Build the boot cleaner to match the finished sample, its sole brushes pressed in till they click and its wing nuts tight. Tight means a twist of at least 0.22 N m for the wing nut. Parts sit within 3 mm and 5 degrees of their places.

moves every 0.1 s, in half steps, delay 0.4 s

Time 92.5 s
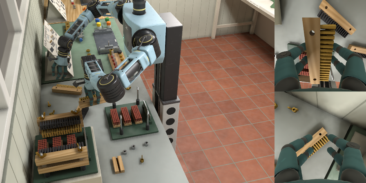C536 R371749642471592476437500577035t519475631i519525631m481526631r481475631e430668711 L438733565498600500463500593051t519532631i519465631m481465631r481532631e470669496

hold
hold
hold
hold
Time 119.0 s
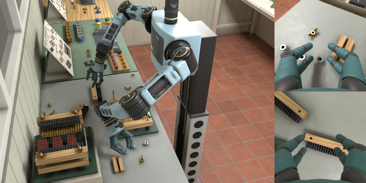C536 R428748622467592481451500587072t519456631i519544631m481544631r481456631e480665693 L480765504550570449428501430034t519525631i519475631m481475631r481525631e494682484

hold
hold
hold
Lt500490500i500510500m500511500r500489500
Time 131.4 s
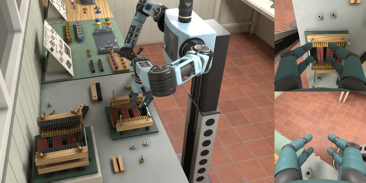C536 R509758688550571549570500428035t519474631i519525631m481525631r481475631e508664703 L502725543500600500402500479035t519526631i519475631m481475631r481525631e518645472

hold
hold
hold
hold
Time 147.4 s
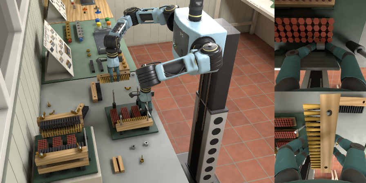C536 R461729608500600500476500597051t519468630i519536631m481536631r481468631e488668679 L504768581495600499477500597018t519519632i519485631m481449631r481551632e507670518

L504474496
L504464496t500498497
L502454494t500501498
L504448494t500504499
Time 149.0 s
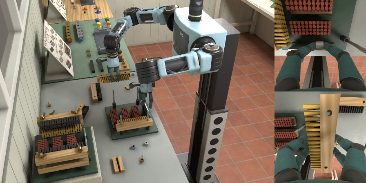C536 R461729608500600500476500597051t519468630i519536631m481536631r481468631e488668679 L504750579495600499476500597012t519512633i519484632m481449631r481551632e507659512

R548426490 L488422452500484500500t500493501
R566410474 L480410420500478498500t500491502
R574420440 L475416386500472498500t500489500
R570450404500500500500 L475430362500470498500t500488498
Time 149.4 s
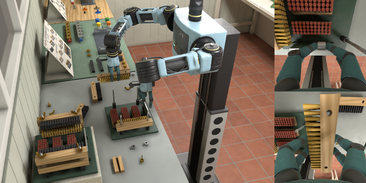C536 R462727608500600500476500597051t519468630i519536631m481536631r481468631e488668680 L504748578496600499475500597013t519518630i519489631m481449631r481551632e507659511

R549502382 L483454346500466498500t500490495
R527544378 L495478340500464496500
R508572398 L515506342500460496500
R502580424 L533528350500458496500
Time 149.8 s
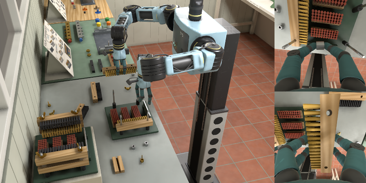C536 R472714603499600500476500597051t519468630i519536631m481536631r481468631e487664679 L501734565496600499463500593012t519512633i519485632m481449631r481551632e511649499

R500572456 L559554368500456498500
R500556478 L578576390500456498500e624560427
R500534492 L594596418500458498500e616578449
L600608440500460498500e602580466
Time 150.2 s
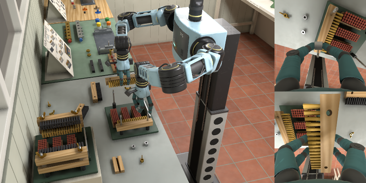C536 R476721584500600501476500597051t519468630i519536631m481536631r481468631e480669662 L500731538498600499444499583011t519510631i519483633m481449631r481551632e528645477

L592608464500466498500e572564482
L578600482498470498500e546558494
L554582494498478498500
L532562500500484500500
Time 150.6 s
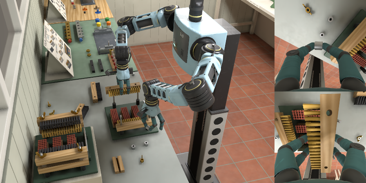C536 R476730579500600500476500597051t519468630i519536631m481536631r481468631e480674656 L512744520499600500425499566011t519510631i519483633m481449631r481551632e549653464

L516536502
hold
L504504502
hold
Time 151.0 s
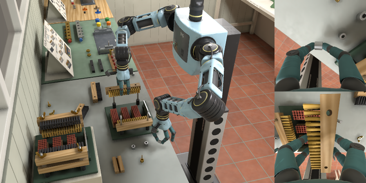C536 R476730579500600500476500597051t519468630i519536631m481536631r481468631e480674656 L524760516500600500415500553011t519510631i519483633m481449631r481551632e559664462

hold
hold
hold
hold
R502500506 L500498506
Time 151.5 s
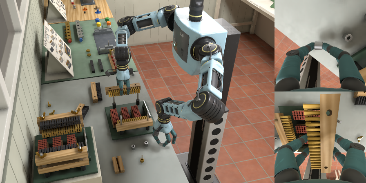C536 R476730579500600500476500597051t519468630i519536631m481536631r481468631e480674656 L526764516500600501414499551011t519510631i519483633m481449631r481551632e559666462

hold
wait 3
L500512502
L500526502498500500500
L500534502
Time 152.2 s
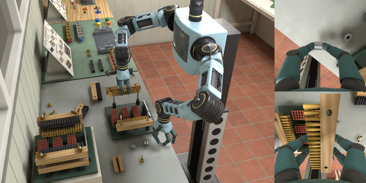C536 R476731580500600500476500597051t519468630i519536631m481536631r481468631e480674656 L525764517500600500414500551011t519510631i519483633m481449631r481551632e559666462

L500534502
L500526502
L502518502
L502510500
hold
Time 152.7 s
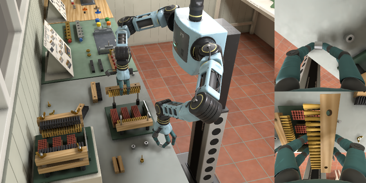C536 R476731580500600500476500597051t519468630i519536631m481536631r481468631e480674656 L525767517500600500414500551011t519510631i519483633m481449631r481551632e557668463

hold
L502500502t500508500
Lt500511500
Lt500511499
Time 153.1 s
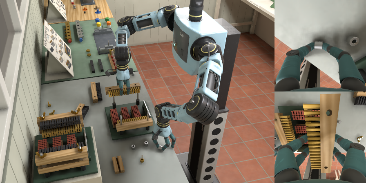C536 R476731580500600500476500597051t519468630i519536631m481536631r481468631e480674656 L525771517500600500414500551011t519510631i519483633m481449631r481551632e555670464

R504498512
R510500530 Lt500499500i500504499
R516502546 Lt500494500
R518504556 Lt500490500
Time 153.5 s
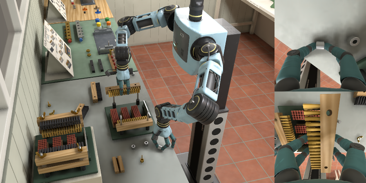C536 R476731580500600500476500597051t519468630i519536631m481536631r481468631e480674656 L525771517500600500414500551014t519517631i519487632m481449631r481551632e555670464

R516506550 Lt500489501
R510510532 Lt500489501
R504514514 Lt500487499
R502520504 Lt500486496
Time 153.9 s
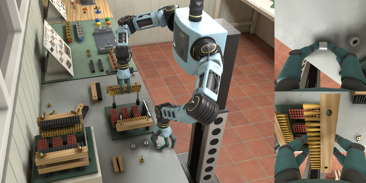C536 R477731583500600500476500597051t519468630i519536631m481536631r481468631e481674660 L525771517500600500414500551014t519521631i519491631m481449631r481551632e555670464

R502518500 Lt500489494
Lt500497496
Lt500504497
Lt500506497
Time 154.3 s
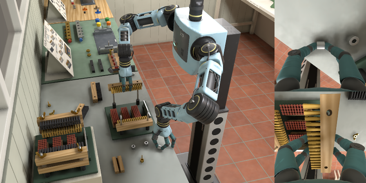C536 R478733590500600499476500597051t519468630i519536631m481536631r481468631e483674666 L525771517500600500414500551011t519514634i519486632m481449631r481551632e555670464

Lt500504497
Lt500500498
R502500502
R502510502
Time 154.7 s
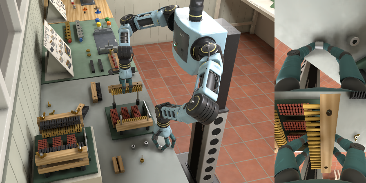C536 R478735589500600500476500597051t519468630i519536631m481536631r481468631e483675666 L525771517500600500414500551012t519513631i519485632m481449631r481551632e555670464

R502520502
R502524502
R502520500498500500500
R502512500
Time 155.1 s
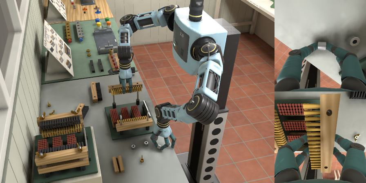C536 R478735589500600500476500597051t519468630i519536631m481536631r481468631e483675666 L525771517500600500414500551013t519519629i519490631m481449631r481551632e555670464

hold
hold
hold
R500502500
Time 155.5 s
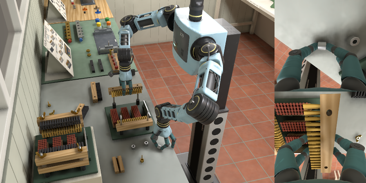C536 R478739589500600500476500597051t519468630i519536631m481536631r481468631e484676666 L525771517500600500414500551013t519519629i519490631m481449631r481551632e555670464

hold
R502502500
R504502500
R504502502
R504502504
R502502504
R500502504
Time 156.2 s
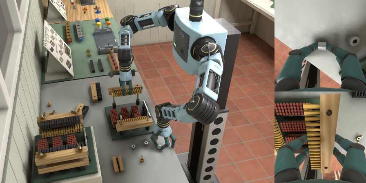C536 R478739589500600499476501597051t519468630i519536631m481536631r481468631e484676666 L525771517500600500414500551013t519519629i519490631m481449631r481551632e555670464

R498498502
R498496500
R500496498
R500498498
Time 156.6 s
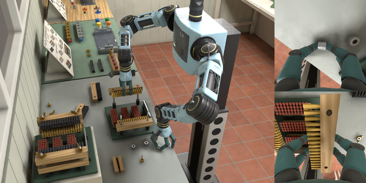C536 R479739590500600499476501597051t519468630i519536631m481536631r481468631e484676666 L525771517500600500414500551013t519519629i519490631m481449631r481551632e555670464

R502500498
R502502502
R502502502
hold
hold
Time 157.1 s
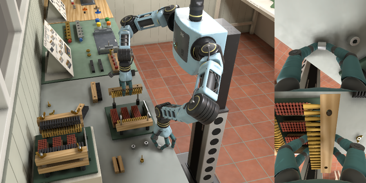C536 R478739589500600499476501597051t519468630i519536631m481536631r481468631e484676666 L525771517500600500414500551013t519519629i519490631m481449631r481551632e555670464

hold
R502530502
R502562502
R502588502
R500590502
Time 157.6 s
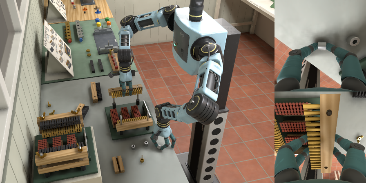C536 R478740589500600499476501597051t519468630i519536631m481536631r481468631e484677666 L525771517500600500414500551013t519519629i519490631m481449631r481551632e555670464

R502568502
R502540502
R502516502
hold
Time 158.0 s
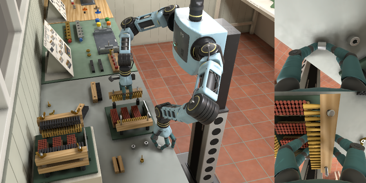C536 R478748589500600499476501597051t519468630i519536631m481536631r481468631e485680665 L525771517500600500414500551013t519519629i519490631m481449631r481551632e555670464

hold
Rt500516497i500470492m500470492r500527491 Lt500505502i500501500m500506500r500496499
R500498500t500506499i500489498m500490498r500510498 L502496500m500512500r500490499
R500490500t500499500i500501500m500501500r500499500 Lm500512500r500489500
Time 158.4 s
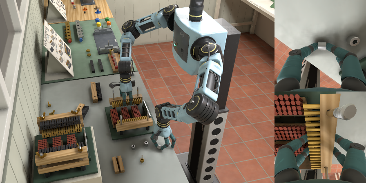C536 R478757590500600499476501597051t519468630i519536631m481536631r481468631e486683664 L525771517500600500414500551013t519519629i519490631m481449631r481551632e555670464

R502478502500502500500t500497500i500503500m500503500r500497500 L502494502m500512500r500488500
R502460510500510504500t500495500i500505500m500505500r500495500 L502488502m500512500r500488500
R502448528500522508500t500489500i500510500m500510500r500489500 L500478502500504500500m500512500r500488500
R504448566500548518500i500506500m500507500 L498468500500526500500t500501500i500495500m500503500r500496500
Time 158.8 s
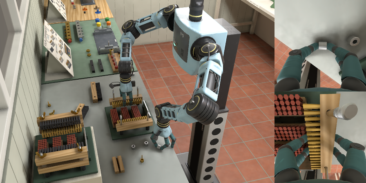C536 R478757590500600499476501597052t519467631i519536631m481536631r481467631e486683664 L525771517500600500414500551016t519522630i519490631m481454631r481547631e555670464

R506456604500570526500t500495500i500502500m500502500r500494500 L496462500500552500500t500494498i500496497m500509498r500491498
R509472638502584532500e552466606 L490464500500580500500t500502500i500485500m500504500r500495500
R511486654506590532500e562468606 L488470500500598500500e502484498
R513500660512590532500 L484478496498608500500e492486500
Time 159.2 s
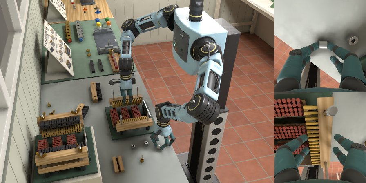C536 R478752591498600499481501598065t519461631i519542631m481542631r481462631e486681666 L525769517500600500414500551017t519524631i519490631m481469631r481533631e556669464

R515508660516588528500 L482484494500612500500e496492500
R517512658520586526500 L482488494500614500500e496494500
R517516658524586524500 L484492494500614500500
R519520658528588522500 L488496496500614500500
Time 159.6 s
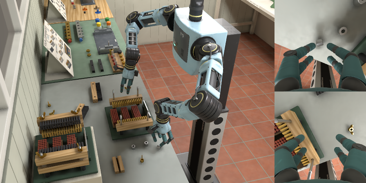C536 R479746611482598504525501597072t519456631i519544631m481544631r481456631e494676683 L524764517500600500440500580029t519524630i519479631m481474631r481526631e557666463

R521524658530590520500 L490500496500608500500e494500502
R521528658534592516500 L494502498500578500500e500504500
R523530654536594512500
R521532638536592506500
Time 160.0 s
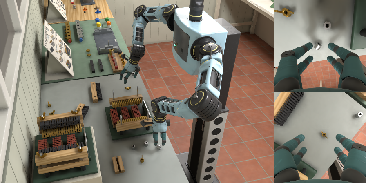C536 R480748638473593524569501573072t519456631i519544631m481544631r481456631e505672696 L520761516500600500502500600035t519525631i519475631m481474631r481526631e556665463

R519532620534586502500
R516530588530576498500
R512526560526564496500
R508518532518544496500
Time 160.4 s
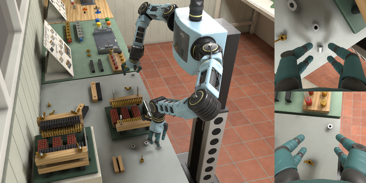C536 R483752665485584551596500528072t519456631i519544631m481544631r481456631e511669701 L519762515500600500550500587035t519526631i519475631m481474631r481526631e556665463

hold
hold
hold
hold
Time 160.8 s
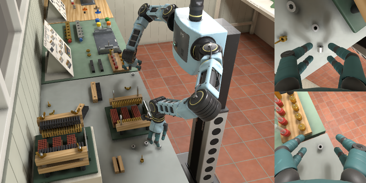C536 R486757682512574566598500482072t519456631i519544631m481544631r481456631e510672699 L519761515500600500551500586035t519526631i519475631m481474631r481526631e556665463

hold
hold
hold
hold
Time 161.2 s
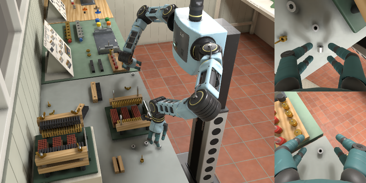C536 R487758684520571568596500472072t519456631i519544631m481544631r481456631e509674698 L519762515500600500551500586035t519526631i519475631m481474631r481526631e556665463

hold
L496508504
L488516508500502500500
L488526508
L494534504
L500538500
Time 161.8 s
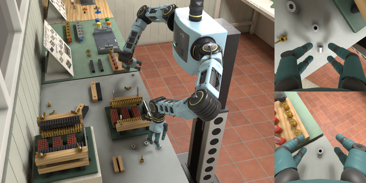C536 R487758684520571568596500472072t519456631i519544631m481544631r481456631e509674698 L519762515500600500551500586035t519526631i519475631m481474631r481526631e556665463

L502536500
L504528500
L502520500
L502512500
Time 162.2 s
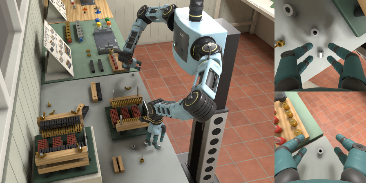C536 R487758684520571568596500472072t519456631i519544631m481544631r481456631e509674698 L517766516500600500551500586035t519526631i519475631m481474631r481526631e552667464

hold
hold
hold
Lt500489500i500511500m500511500r500489500
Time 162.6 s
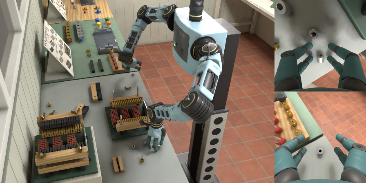C536 R487758684520571568596500472072t519456631i519544631m481544631r481456631e509674698 L517771516500600500551500586035t519526631i519475631m481474631r481526631e550669466

Lt500495499i500509498m500509498r500491498
Lt500487495i500522492m500522492r500479492
Lt500480491i500532484m500531484r500469484
Lt500480491i500529484m500530484r500470484
Lt500488495i500517490
Lt500490496i500514492m500528485r500472485
